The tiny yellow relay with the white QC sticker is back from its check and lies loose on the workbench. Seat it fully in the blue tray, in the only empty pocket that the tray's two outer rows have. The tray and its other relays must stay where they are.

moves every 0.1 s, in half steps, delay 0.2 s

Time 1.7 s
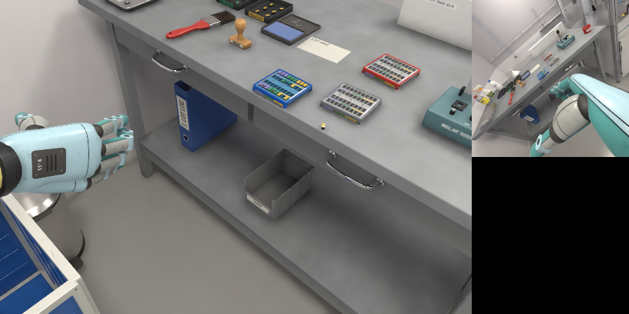C545 R441601371474543587596523517114t518487647i525624648m505625649r485625645l467623622e337568252

hold
Rm500498500
Ri497500500m500477498r500488501l500497501
Ri495500500m500448482r500451492l502474508
Ri494500499m502437454r502431465l507437495
Rm503456450r503443437l509430461
Ri498502499m502482466r503475446l506456446
Rl501489459
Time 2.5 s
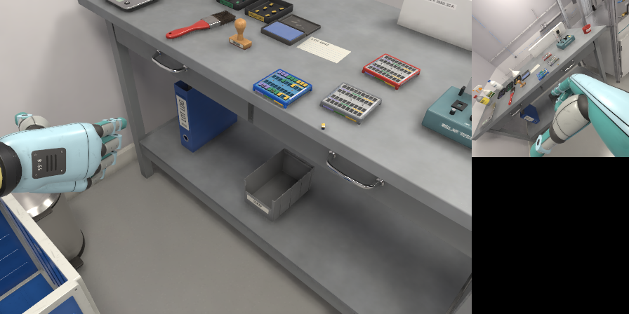C545 R441601371474543587596523517086t518487647i519621649m506560615r486560621l471571625e337568252

Rm500499493l500501485
Ri499500500m500500494r500500498l500501494
R511500505498498496500t500503501i500496500
R527502511495494490500t500507501i500493500
R553504523492488481500t500510501i500491500l501501499
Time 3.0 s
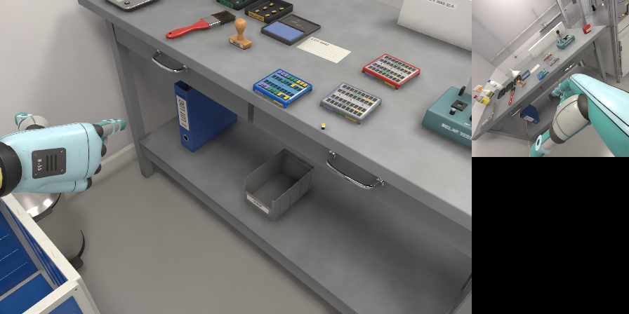C545 R441601371474543587596523517081t518487647i518620649m507552589r488548579l474546573e337568252

R573506531487484473500t500511500i500491500
R590508537485482467500t500510500i500490500
R597510540484480465500t500510500i500490498
R601510542484480465500t500510500i500489492
R601510542484480463500t500510495i500490486
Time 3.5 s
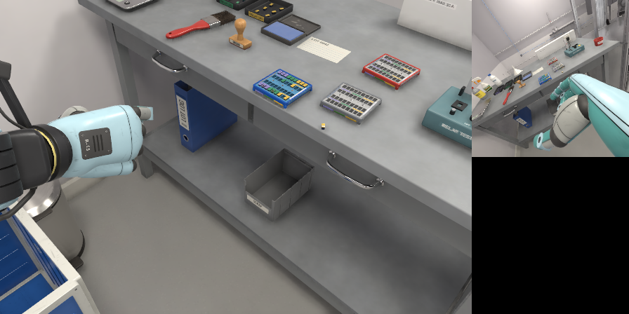C545 R455602377474555580596508526057t518503648i518604649m507552588r488548578l475547571e347561263

R601510542484480463500t500510488i501491484
R599510544484480463500t500509484i501492489
R599512544484480463500t501507485i502491495
R597512544484480463500t501508491i501490499
R599512542484480463500t501509496i501490500
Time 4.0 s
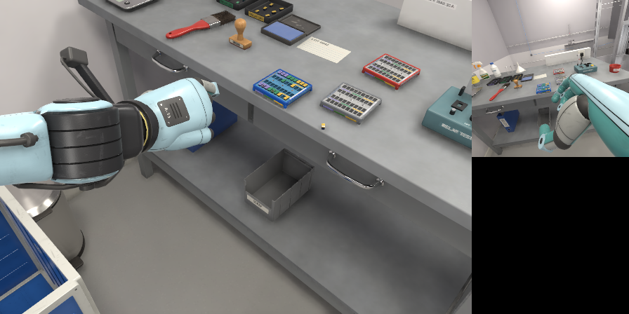C545 R478605385479571567589487543032t519520634i519587630m507552588r488548578l475547571e369554277

R597514544484480463500t501510499i501495500
R597516544484478461500i501496500
R597516544484478461500t501506500
R597518542484480463500t500499500i500498499
R595518543484480463500t500501498i501494497m500500499r500500499l500500498
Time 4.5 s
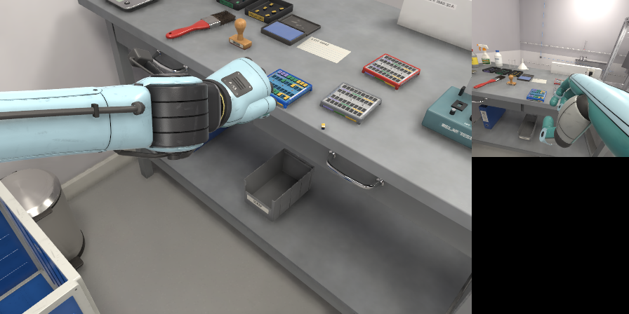C545 R500609395490584554574470560013t520533628i521576630m507551588r488548578l475547571e391552290

R595520545484480463500t500499500i500499500m500500501r500501500l500499500
R593524545484478461500t500503501r500500501
R593526545484478461500t500501501i499500501r500500501l500500501
R591530543484480463500t501507497i501494497m500501497r500500498l500501498
R589536543484480463500t500501500i500501500m500501500r500501500l500501500
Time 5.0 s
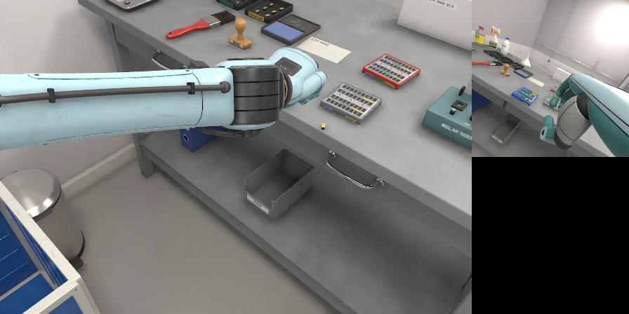C545 R523614404507591542553461575010t520534628i521574630m507551589r488548579l475546571e411555301

R587540543486480463500t500501501m500500501r500500501
R581546542486480463500r500500501
R572554539486480465500
R556554533487484469500
R536546522492488477500
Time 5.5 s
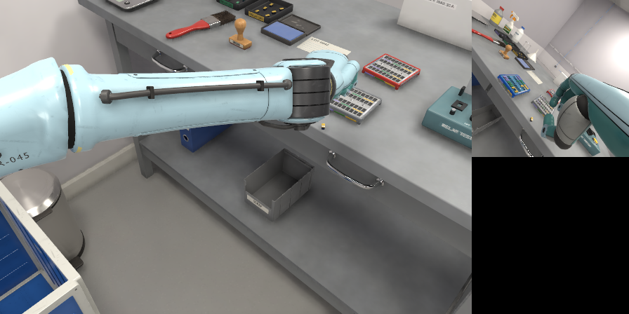C545 R543623412526591533529460587008t521537628i521575630m507552589r488548579l474547571e429562311

R520532514494492484500
hold
hold
hold
hold
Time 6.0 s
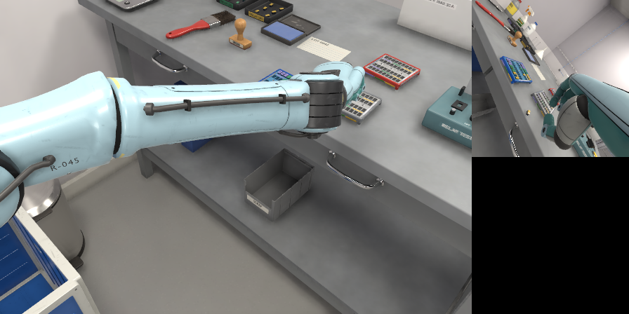C545 R550631416535589530516463591008t521537628i521575630m507552589r488548579l474547571e437569316

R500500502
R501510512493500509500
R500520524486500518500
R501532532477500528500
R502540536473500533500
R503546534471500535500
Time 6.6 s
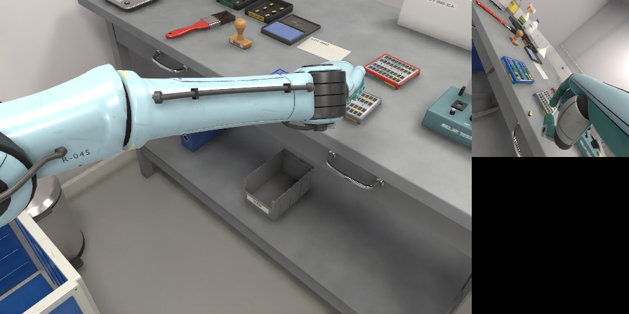C545 R550633419530592526518468593008t521537628i521575630m507552589r488548579l474547571e439568318

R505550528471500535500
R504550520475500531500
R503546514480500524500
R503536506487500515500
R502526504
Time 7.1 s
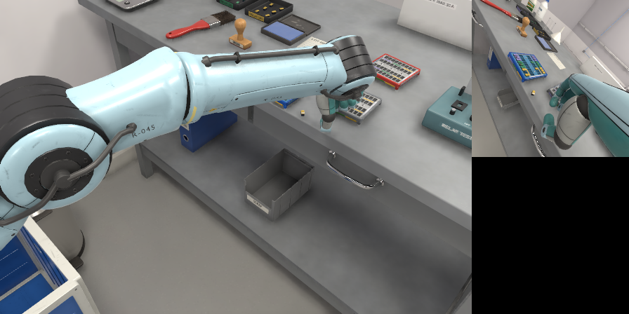C545 R549644424505600506523493597008t521537628i521575630m507552589r488548579l474547571e453573330

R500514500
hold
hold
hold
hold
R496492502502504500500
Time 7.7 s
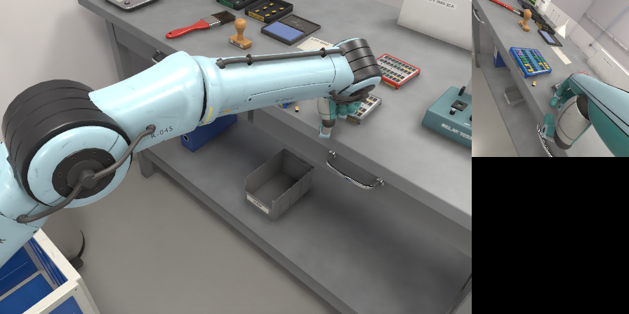C545 R549648425500600502523498597008t521537628i521575630m507552589r488548579l474547571e457576333

R493484509504512502500
R480472522506520501500
R466470538508526503500
R449476555510532503500
R442490562510532503500
R449514555508524501500
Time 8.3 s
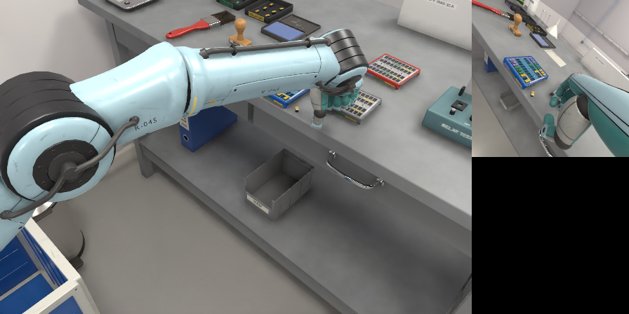C545 R545644429499600506535495593008t521537628i521575630m507552589r488548579l474547571e453573333

R464528540
R480530522
R491522511
hold
hold
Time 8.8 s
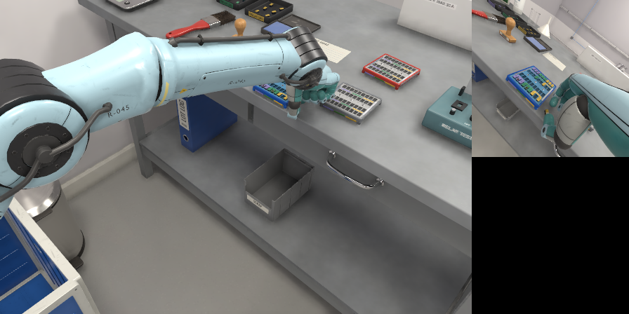C545 R537647439499599510548491588008t521537628i521575630m507552589r488548579l474547571e446571335

R500502498
hold
hold
Rt500503500i500498500
Rt500506500i500495500
hold
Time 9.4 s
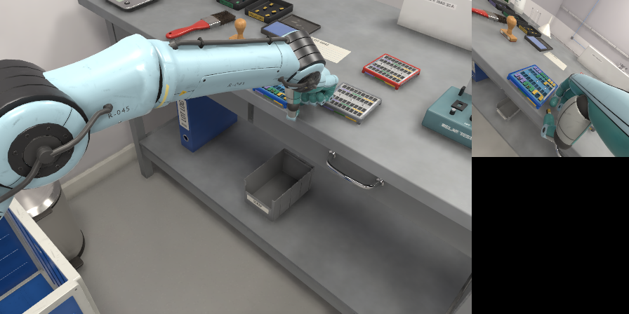C545 R537649439500599510547491588008t521537628i521575630m507552589r488548579l474547571e446571336

Ri501495500
Rt500502500i501495500
Rt500502500i501495500
Rt500499499i500499499
Rt500502498i500497498m500500499r500500499l501500499
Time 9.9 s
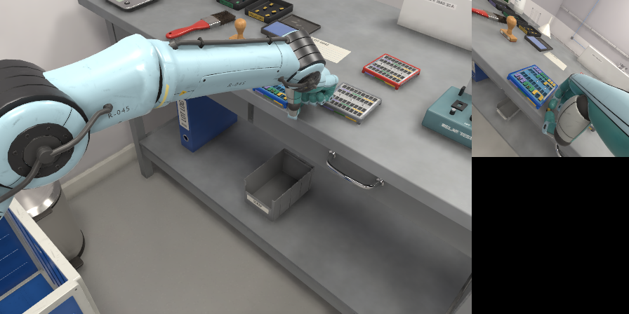C545 R537648439499599510547491588000t521543629i522568630m507551588r488548579l474547571e446571336

Rt500504497i500496497m500500496r500500496l501500497
Rt501505497
Rt501506497i501495497m500500496r500500496l501500497
Rm500500496r500500497l501501497
Ri501497499m500500496r500500497l501501497
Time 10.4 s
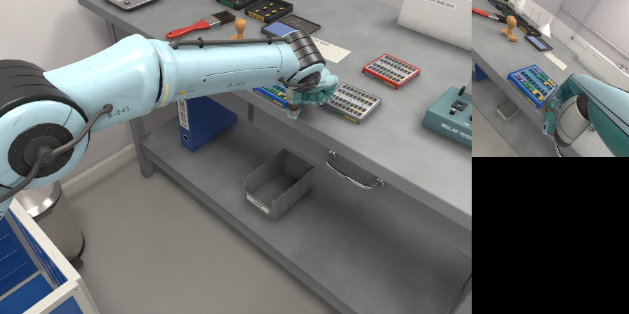C545 R537649439499599510547491588000t521545627i522566629m507551585r488548575l475547568e446571336

Rt499497502i499502502m500500506r500500505l500499504
Rt499501503i500499503
Rt499502502i500498502
Rt499504501
Rt500502499i500498499
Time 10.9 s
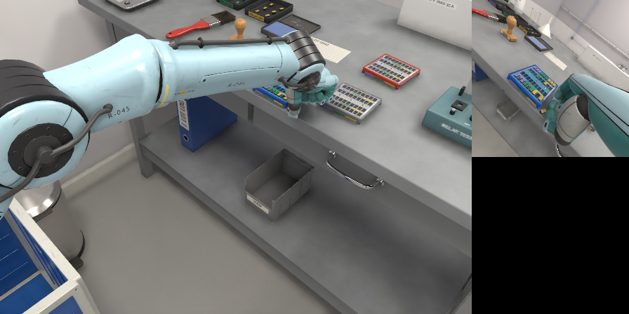C545 R537649439499599510547491588000t521547628i522564630m508551588r488548578l475546570e446571336

Rt500502498i500497498m500501497r500500498l500501498
Rt501502498m500500496r500500496l500500497
Rm500500496l500500497
Rm500500497r500501497l500501497
Rm500500497r500501498
Rr500501498
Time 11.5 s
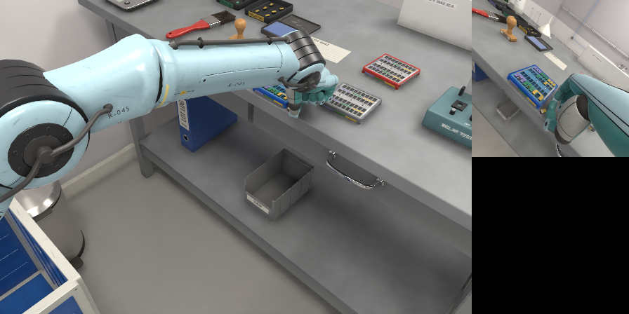C545 R537649439499599510547491588000t521548628i522562630m508552584r489548574l474547567e446571336

hold
R500494500l501500499
R500488500500504500500
R500484498500512500500t500500499i500500499r499500500l501500500
R498484498498520500500t500494500i499507500m500500503r499500502l500500502
R496486498496530500500t500489501i499512500r500498504l500499505
R494484501496538500500t500489501i499512501r500498504
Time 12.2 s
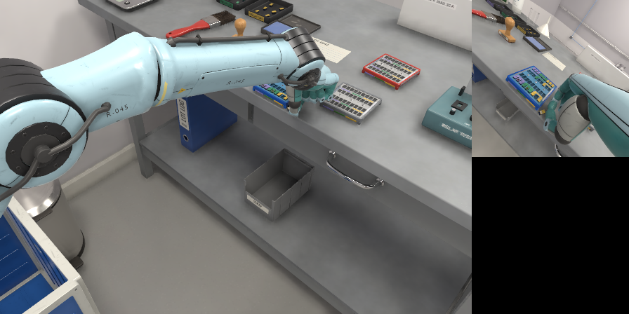C545 R537647439500599510550491586000t521548628i522563630m508552582r488549572l475548565e445571335

R492486499496544500500i499507500m500500503r500500502
R490490499494546501500m499500504r500500502l500500501
R490492499494546501500r500501502
R490494501494546501500i500499500
R492498499494546499500i500499500
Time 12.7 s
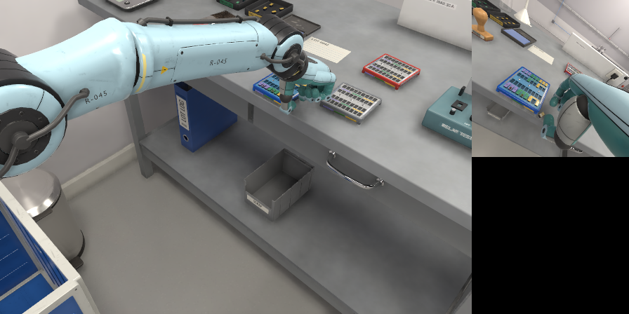C545 R536645438501600508572494569010t521536628i521576630m508551587r488547577l474547570e440567336

R492502501494546499500
R492506499494544499500t500501500
R494508501494544501500
R496510500494540501500
R496514500496532500500
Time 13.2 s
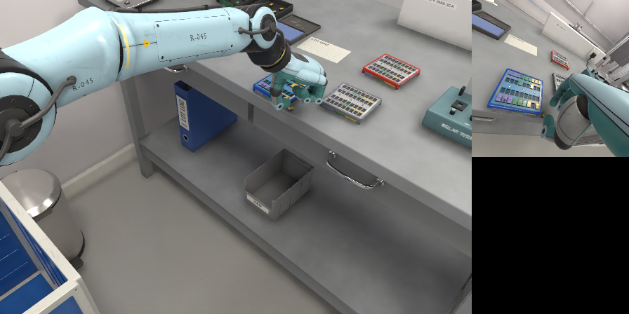C545 R534644438502600503591497540010t521536628i521576630m507551588r488548579l474547571e436567340

R498518500
R498518500498508500500
hold
R498506500
hold
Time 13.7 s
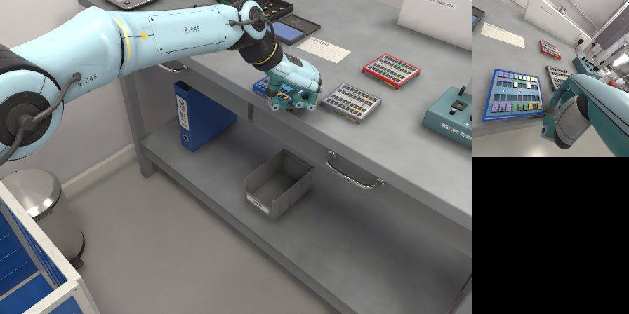C545 R533648438502600501598498521009t521537628i521576630m507551588r488548579l474547571e436570344

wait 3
Rt500503500i500496500
R500500498t500504500i501495500
Ri501495500
Rt500502500i501495500
R500500500i500495500
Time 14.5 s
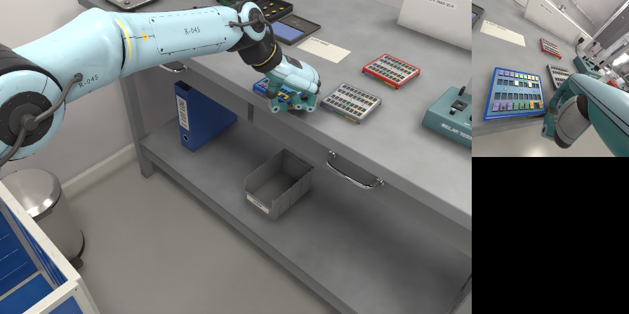C545 R533648438502600500598498520006t521539628i521573630m507551588r488548579l474547571e436570344

Rt500503500i500495500
Rt500504500i500494500
R500500500t500504500i501494500
Rt500500499i500498499
Rt501503497i501497497m500500498r500500498l501500499
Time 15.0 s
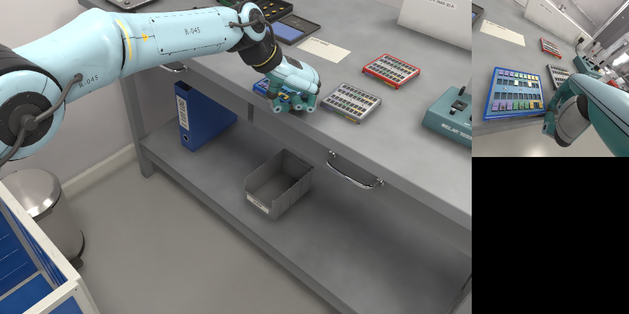C545 R533648438502600500598498520000t521542629i522566631m507551588r488548579l474547571e436570344

Rt501504497i501497497m500500496r500500496l501500497
Rt501506497i501495497
Rm500500496r500500496l501500497
Rt501507497i501494497m501500496r500500497l501501497
Rr500500497
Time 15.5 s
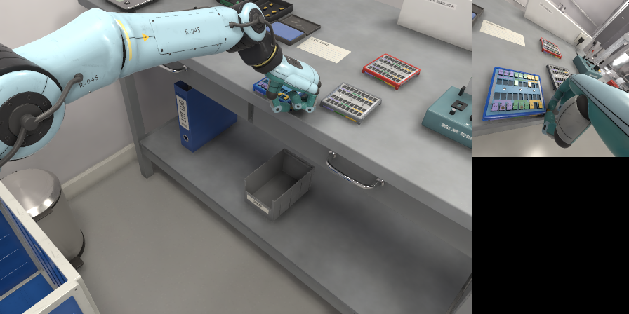C545 R533649438502600500598498520000t521542628i523566630m507551585r488548575l475547568e436570344

Rm500500496r500501497l500501497
hold
Rm500500496r500501497l500500497
hold
Rm500501498r499501497l500501498
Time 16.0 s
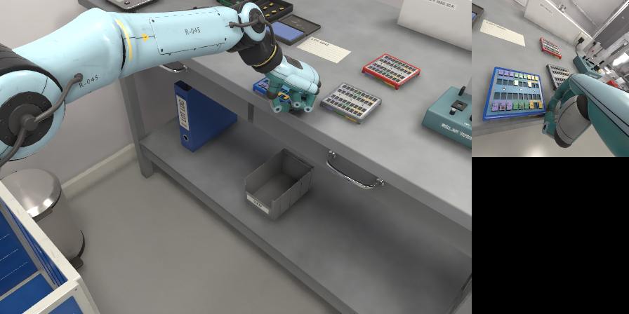C545 R533648438502600500598498520000t521542628i523566630m508552579r489548571l475548564e436570344

hold
Rm500502499r500502498l500501499
R500496500
R502490500500498500500
R504484502500494500500
R504482502500488500500
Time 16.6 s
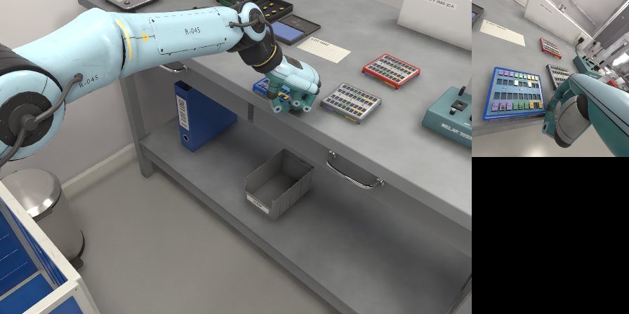C545 R533648438502600500598498520000t521542628i523566630m508554575r488551567l474549561e436570344

R505478506500480500500
R503474510500472500500
R500472516500468500500
R496474521500464500500
R492480525502464500500
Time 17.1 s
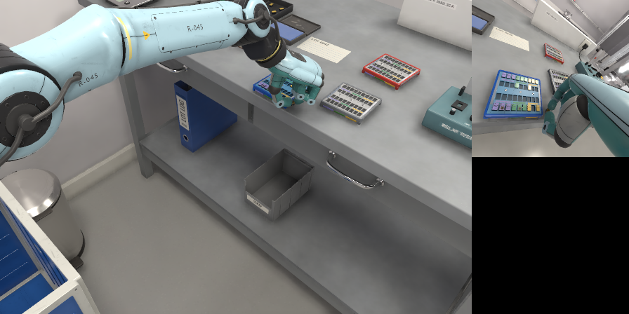C545 R534644439502600500595498531000t521542628i523566630m508554575r488551567l474549561e437569343

R487486525502464500500
R484496524502468500500
R484502520500472500500
R487506513502480500500
R489508509502486500500
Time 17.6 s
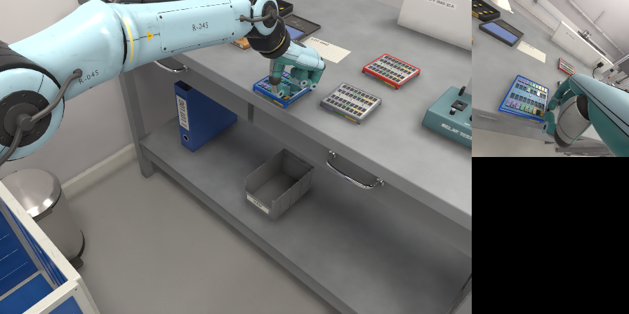C545 R532640444502600500583498555000t521542628i523566630m508554575r488551567l474549561e437568342

R492508505
R496504502500496502500
hold
hold
hold
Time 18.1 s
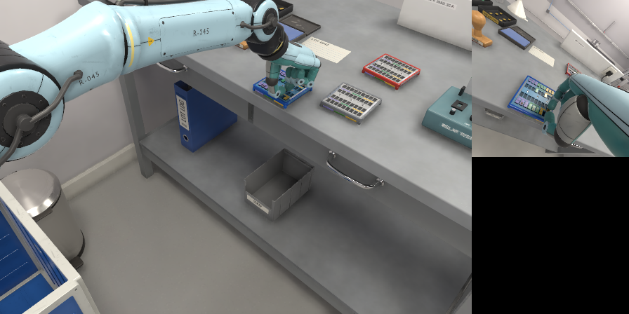C545 R530642446502600501577498564000t521542628i523566630m508554575r488551567l474549561e438568342

R500504500
R500510502
R500514500
R498512500
R498510500
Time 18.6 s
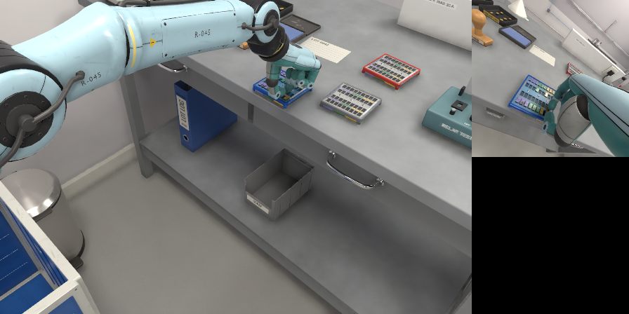C545 R530643446501600501577498564000t521542628i523566630m508554575r488551567l474549561e438568342

R500508500
R500508500
hold
hold
hold
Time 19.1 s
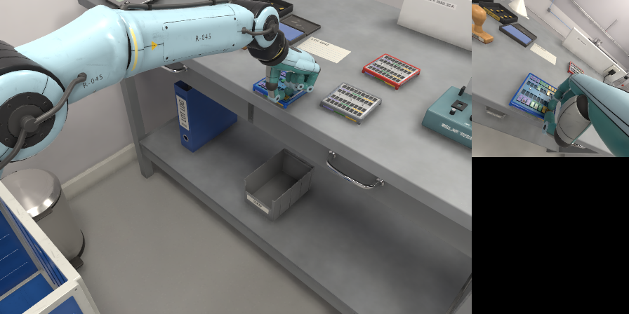C545 R530645446501600501577498564000t521542628i523566630m508554575r488551567l474549561e438568342

R500500500t501505498i500495498
Rt500502499i500498499
Rt500499500i500501500
hold
Rt500498500i500502500
Ri500502500
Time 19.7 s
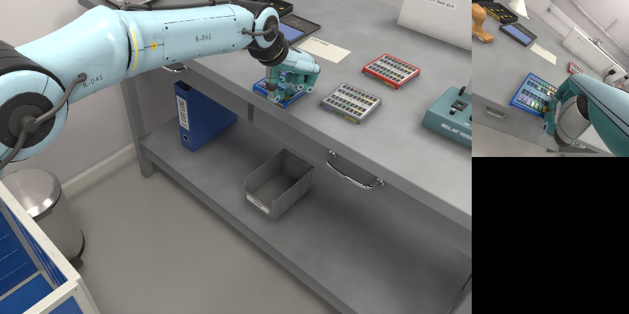C545 R530645446501600501577498564000t521542628i522566630m508554575r488551567l474549561e438569342

Rt500496500i499506500m500499505r500497503l500499502
Rt500495500i499507500m500498509r500498507l501498506
Rt500497500m500498509r500498507l500498505
Rm500500507r500499503
Rt500501500i500501499r500500502l501498503
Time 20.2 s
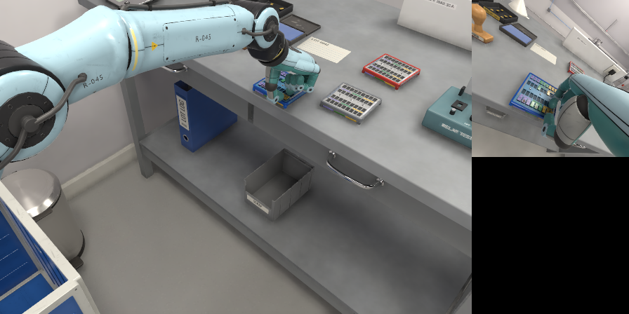C545 R530645446501600501577498564007t521538628i522572630m508552580r489548570l474548563e438569342

Rm500500503r500500502l501499503
Rl501499503
Rr500500502
Rr500500503l500500502
R500492498
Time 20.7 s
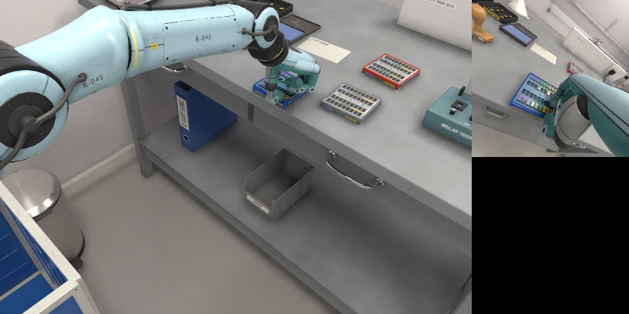C545 R530645446501600501577498564008t521537628i521575629m508552588r489548576l475546569e438569342

R498482498502500498500l500501501
R497468494507500493500
R493460489515500486500
R489448475524500479500
R486436463531500473500
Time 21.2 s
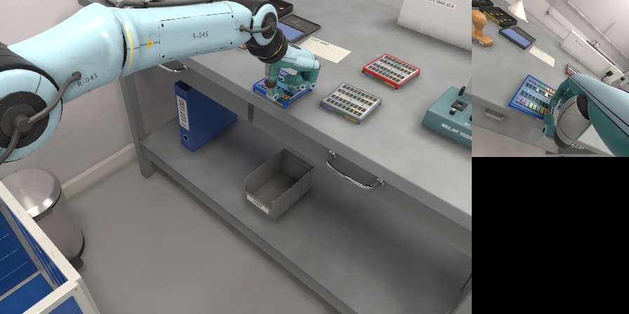C545 R530642446504600503577495564008t521537628i521575629m508552588r489548578l475546571e437567341

R485434449533500470500
R482438444531500473500
R482450444528500477500
R483460451522500482500
R489478469513500489500
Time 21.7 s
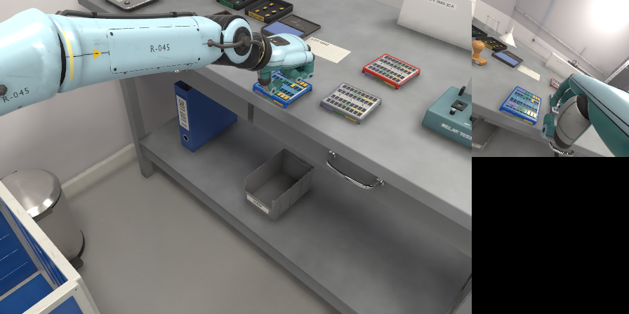C545 R528628438523594526573466559008t521537628i521575629m508552588r489548578l475547571e425559326

R495490486
hold
hold
hold
hold
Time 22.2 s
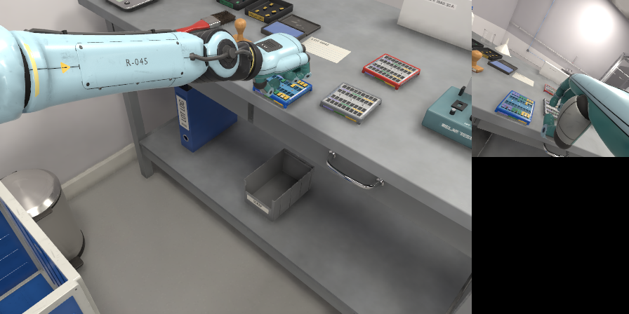C545 R526624433529590533570457556008t521537628i521575629m508552588r489548578l475547571e418559317

hold
hold
hold
hold
hold
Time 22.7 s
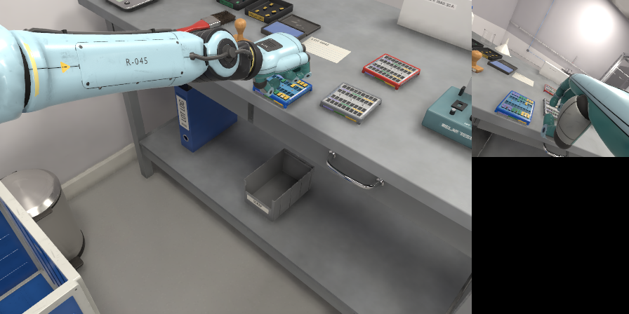C545 R526624433529590533570457556008t521537628i521575629m508552588r489548578l475547571e418559317

hold
hold
hold
hold
hold
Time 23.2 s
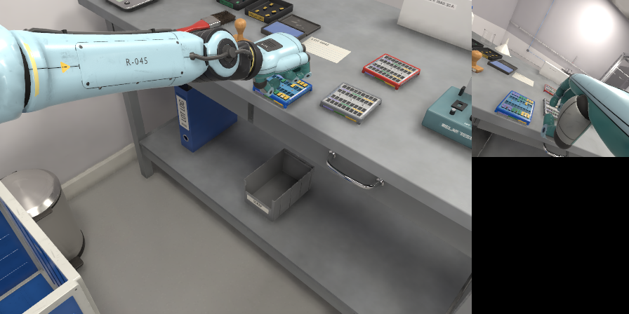C545 R526624433529590533570457556008t521537628i521575629m508552588r489548578l475547571e418559317

done
